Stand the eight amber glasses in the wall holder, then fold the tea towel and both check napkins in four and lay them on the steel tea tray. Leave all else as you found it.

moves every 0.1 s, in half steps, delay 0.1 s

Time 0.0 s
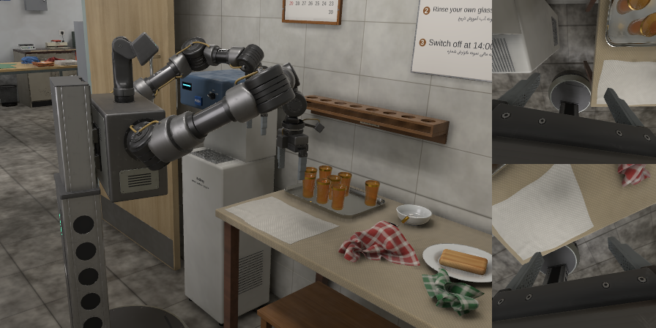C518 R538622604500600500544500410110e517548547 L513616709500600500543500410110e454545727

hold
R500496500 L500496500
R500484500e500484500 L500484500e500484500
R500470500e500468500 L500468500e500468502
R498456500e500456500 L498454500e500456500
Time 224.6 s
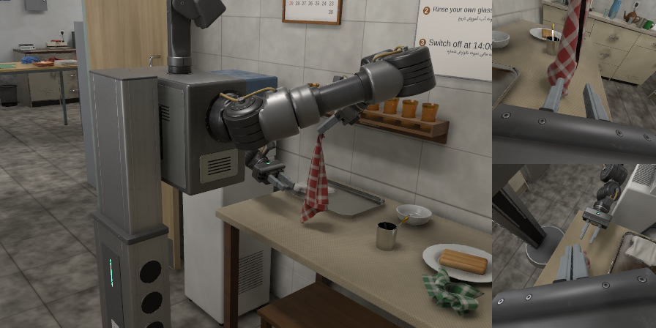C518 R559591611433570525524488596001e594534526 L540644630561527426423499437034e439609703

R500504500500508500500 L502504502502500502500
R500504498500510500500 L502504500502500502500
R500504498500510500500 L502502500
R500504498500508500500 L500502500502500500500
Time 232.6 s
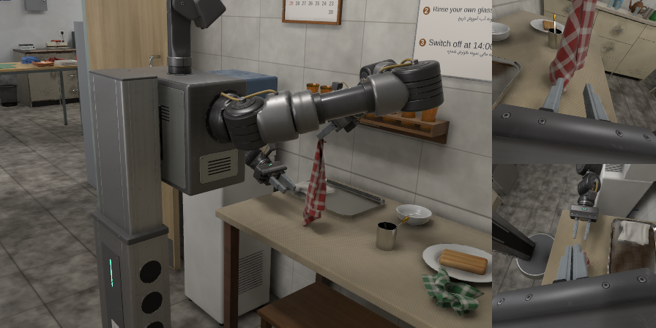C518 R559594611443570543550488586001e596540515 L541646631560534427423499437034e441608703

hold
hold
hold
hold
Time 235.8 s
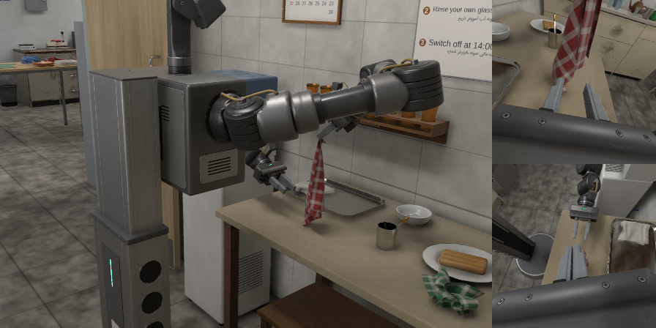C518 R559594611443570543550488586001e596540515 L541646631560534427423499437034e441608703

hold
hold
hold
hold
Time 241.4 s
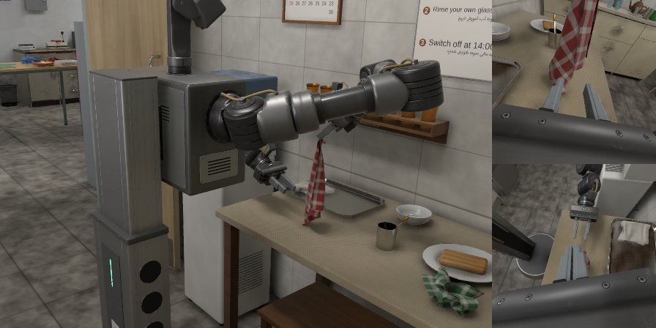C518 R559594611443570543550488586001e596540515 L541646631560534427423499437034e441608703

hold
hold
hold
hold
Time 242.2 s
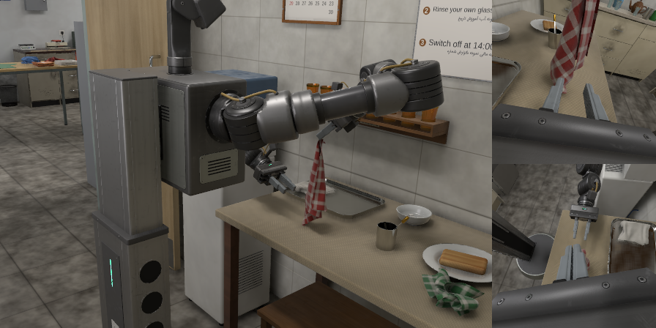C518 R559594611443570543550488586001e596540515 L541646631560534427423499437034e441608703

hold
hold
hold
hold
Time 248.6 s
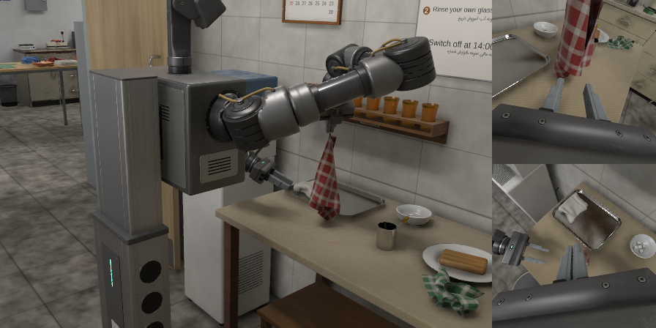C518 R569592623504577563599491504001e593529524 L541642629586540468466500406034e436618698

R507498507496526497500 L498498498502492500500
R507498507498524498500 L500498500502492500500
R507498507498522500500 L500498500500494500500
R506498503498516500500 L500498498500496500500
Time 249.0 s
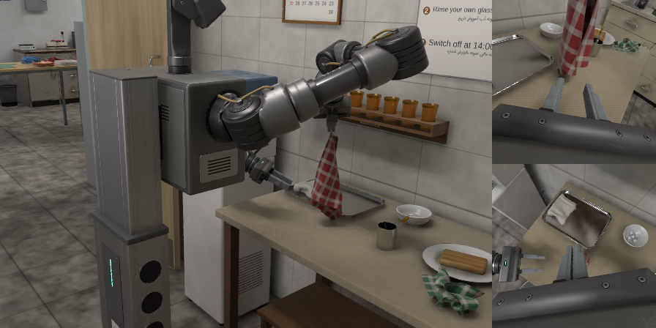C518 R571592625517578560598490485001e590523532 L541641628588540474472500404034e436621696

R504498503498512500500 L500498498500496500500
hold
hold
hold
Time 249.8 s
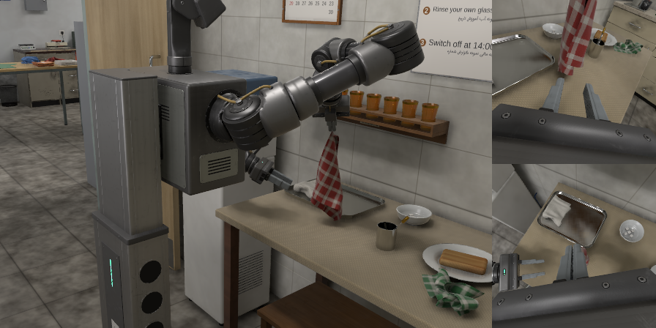C518 R571592625520579558597490480001e588521534 L541641628588540476474500404034e436622695

hold
hold
hold
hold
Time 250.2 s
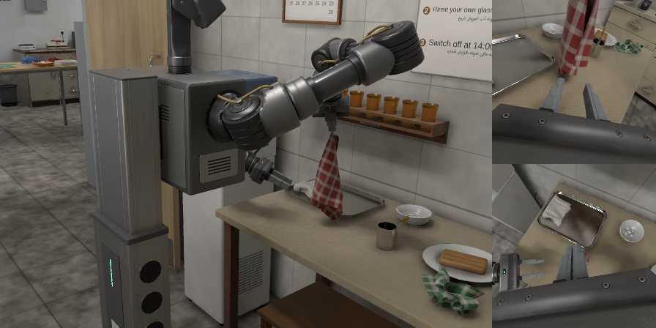C518 R571592625520579558597490480001e588521534 L541641628588541476473500404034e436622695

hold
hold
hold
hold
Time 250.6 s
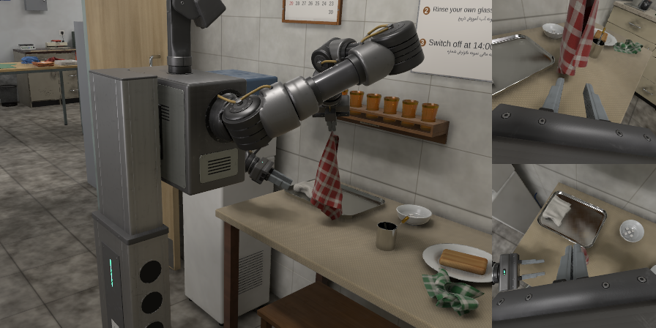C518 R571592625520579558597490480001e588521534 L541641628588540476473500404034e436622695

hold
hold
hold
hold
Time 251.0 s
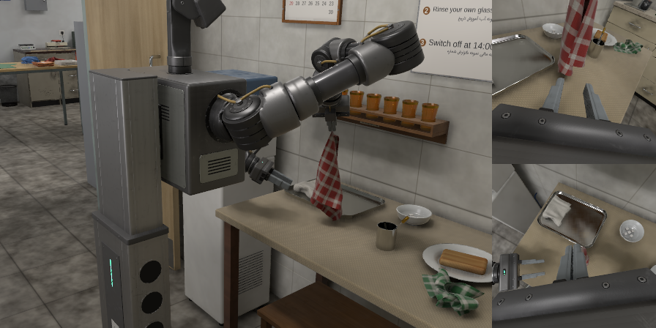C518 R571592625520579558597490480001e588521534 L541641628588540476473500404034e436622695

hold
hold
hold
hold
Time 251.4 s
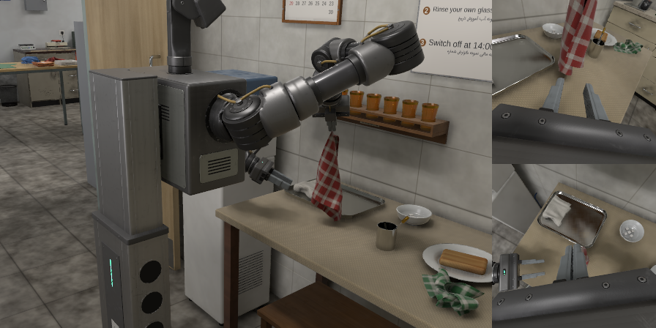C518 R571592625520579558597490480001e588521534 L541641628588540476473500404034e436622695

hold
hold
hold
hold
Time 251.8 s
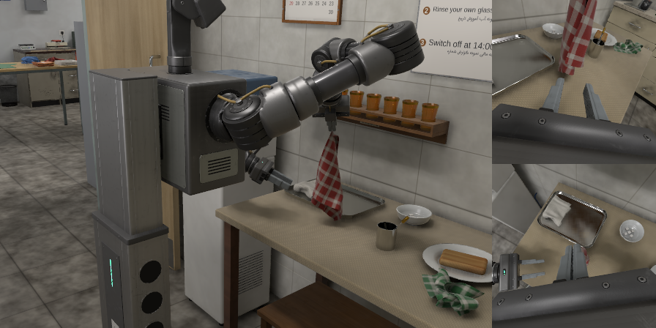C518 R571592625520579558597490480001e588521534 L541641628588540476473500404034e436622695

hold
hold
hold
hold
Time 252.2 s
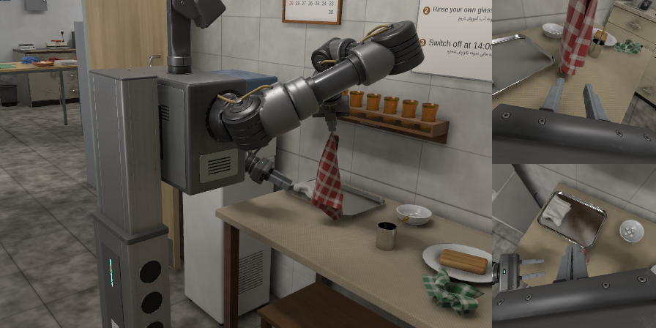C518 R571592625520579558597490480001e588521534 L541641628588540476473500404034e436622695

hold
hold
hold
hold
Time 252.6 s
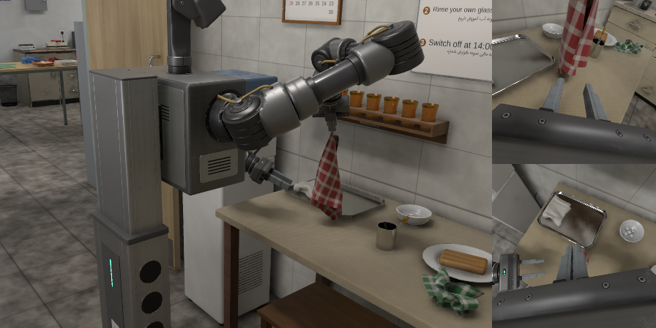C518 R571592625520579558597490480001e588521534 L541641628588540476473500404034e436622695

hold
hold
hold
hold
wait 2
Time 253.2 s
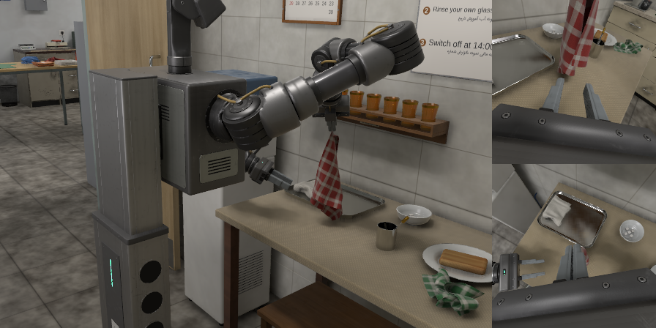C518 R571592625520579558597490480001e588521534 L541641628588540476473500404034e436622695

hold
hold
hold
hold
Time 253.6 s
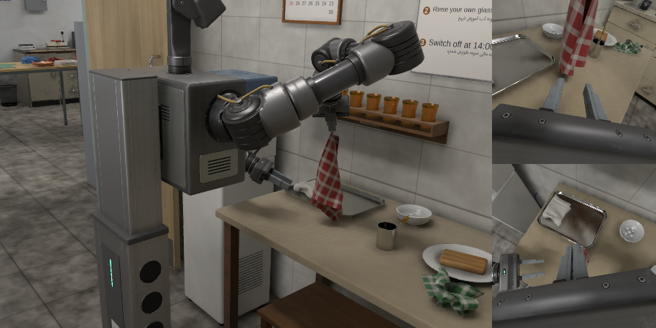C518 R571592625520579558597490480001e588521534 L541641628588540476473500404034e436622695

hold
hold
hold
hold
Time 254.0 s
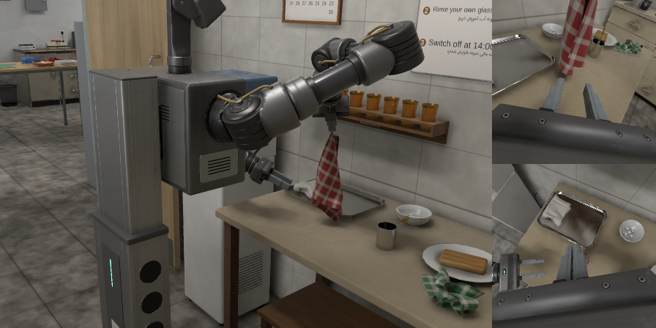C518 R571592625520579558597490480001e588521534 L541641628588540476473500404034e436622695

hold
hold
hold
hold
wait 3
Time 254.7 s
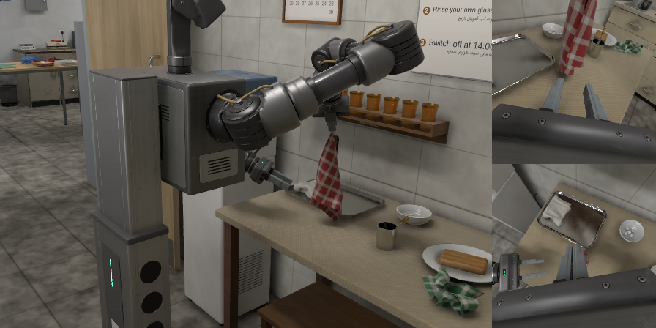C518 R571592625520579558597490480001e588521534 L541641628588540476473500404034e436622695

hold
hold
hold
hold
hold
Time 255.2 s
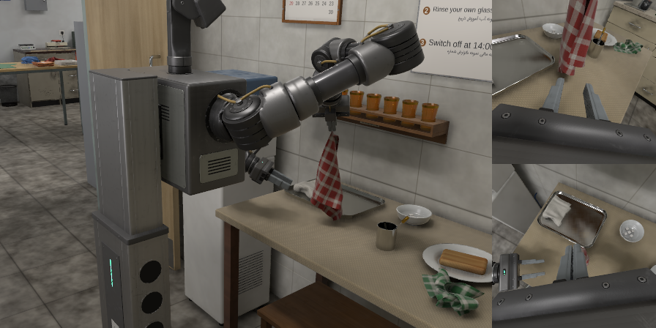C518 R571592625520579558597490480001e588521534 L541641628588540476473500404034e436622695

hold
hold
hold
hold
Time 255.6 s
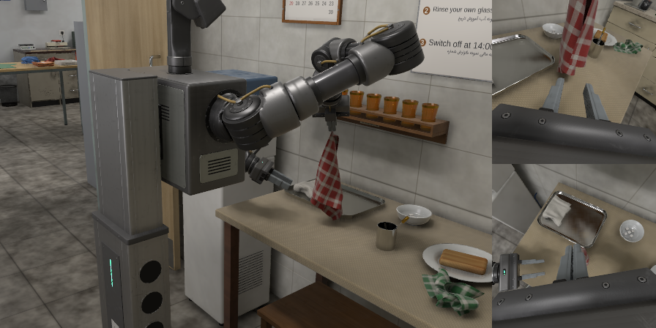C518 R571592625520579558597490480001e588521534 L541641628588540476473500404034e436622695

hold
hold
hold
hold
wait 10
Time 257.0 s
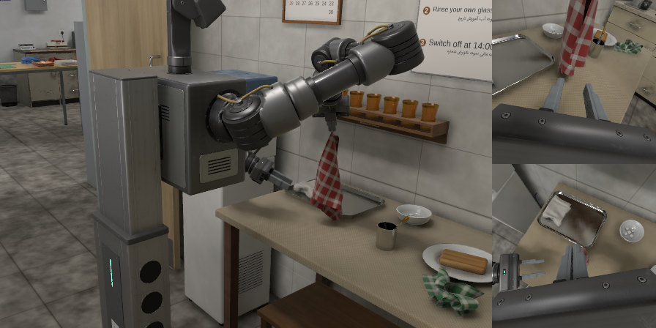C518 R571592625520579558597490480001e588521534 L541641628588540476473500404034e436622695

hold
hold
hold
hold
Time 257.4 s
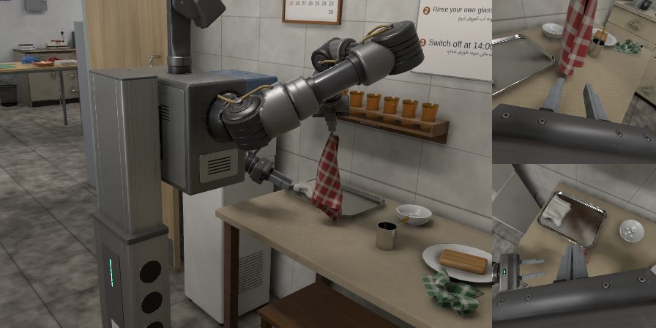C518 R571592625520579558597490480001e588521534 L541641628588540476473500404034e436622695

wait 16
L502494500500504500503
L506488501500508500497
L512478502498512500500
L518470500498516498494
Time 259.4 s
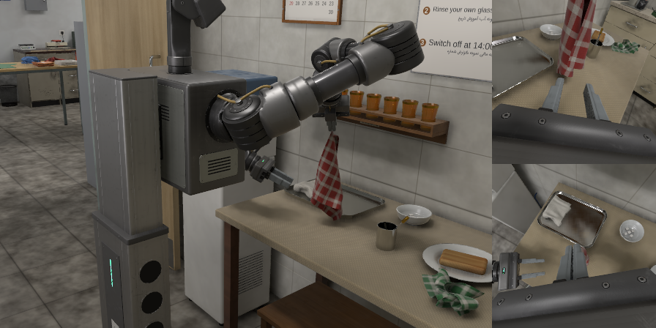C518 R571592625520579558597490480001e588521534 L542639628587540471469500405031e438618698

L524462501498520498500e530444530
L526454501498526498496
L528446504498530498500
L530442504498532498500
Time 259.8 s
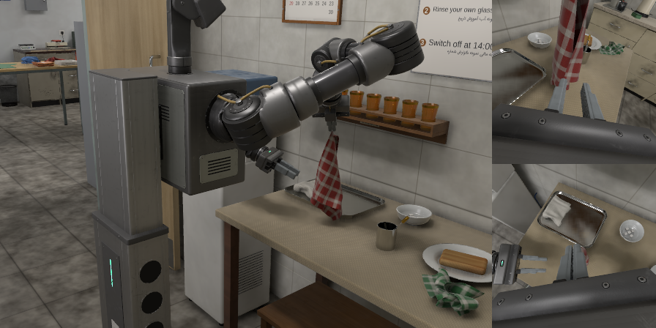C518 R571592625520579558597490480001e588522534 L547631628582538458455500411025e443609702

L530444502499530496500
L528448502499528496496
L522458503498524498500
L518464502498520498500
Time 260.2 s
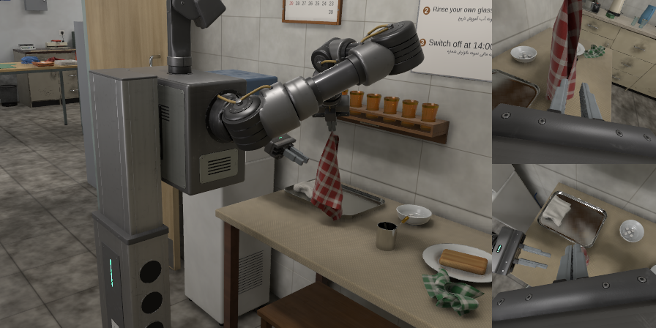C518 R571592625520579558597490480001e588521534 L553619629572535440436500423021e451596706

L514474502498514498500
L508482501500510500500
L504490501500506500500
L502496500500502500503
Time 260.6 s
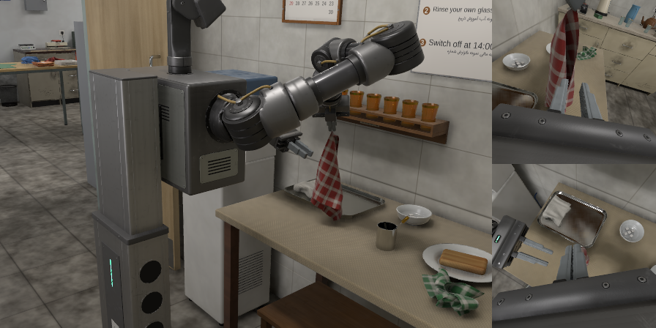C518 R571592625520579558597490480001e588522534 L555615629567535434430500429021e454592706

hold
hold
L498500500500500500496
hold
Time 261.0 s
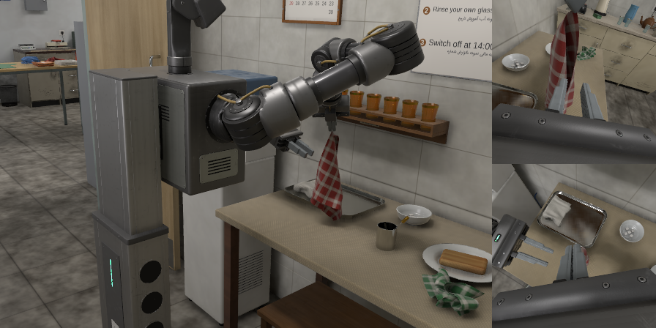C518 R571592625520579558597490480001e588522534 L555615629567535434430500429022e454592706

hold
hold
L507502493
L514502484500500498495
L524504475
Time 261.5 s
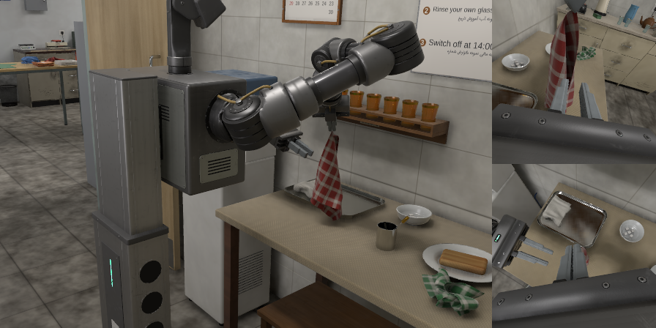C518 R571592625520579558597490480001e588522534 L556615628567535434430500429015e455593705

L530506470e537504483
L532510468e539504481
L530512470
L523510477
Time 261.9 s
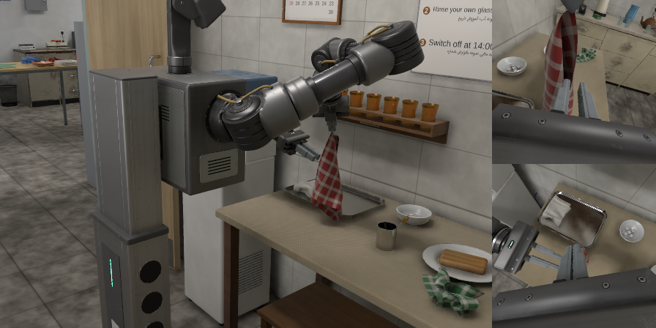C518 R571592625520579558597490480001e588522534 L562617622567534434430500429015e463594701

L517508482
L509504491
L503502496
hold
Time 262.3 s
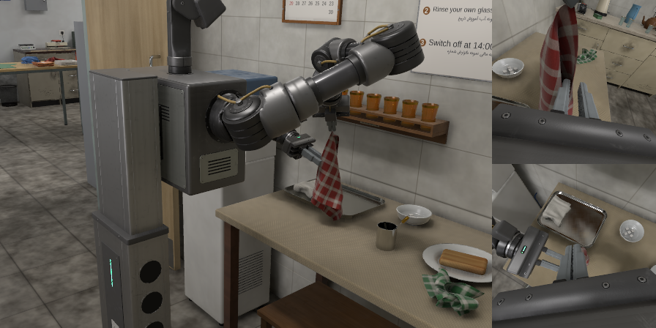C518 R571592625520579558597490480001e588522534 L565618619567534434430500429015e466595699

hold
hold
hold
hold
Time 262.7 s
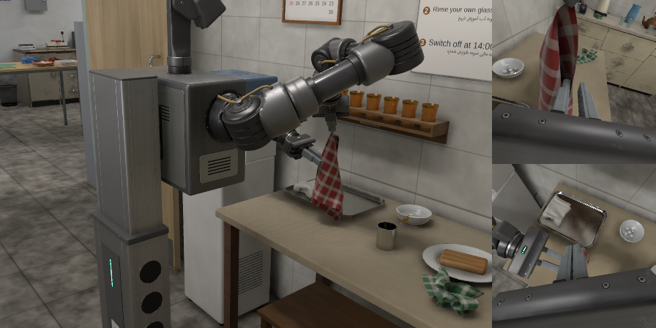C518 R571592625520579558597490480001e588522534 L565618619567534434430500429015e466595699

hold
hold
hold
hold
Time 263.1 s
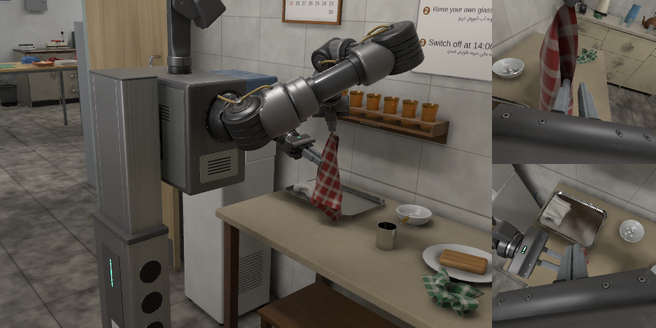C518 R571592625520579558597490480001e588522534 L565618619567534434430500429015e466595699

hold
hold
L500508500
L498518500
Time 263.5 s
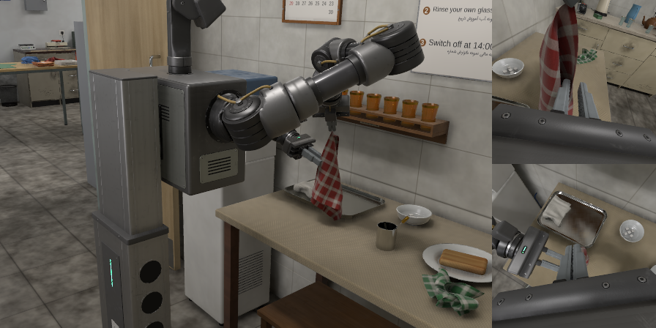C518 R571592625520579558597490480001e588522534 L565618619567534434430501429015e466596699

L496530499498502500500
L496536499498504500500
L496542501500506500500
L496542501
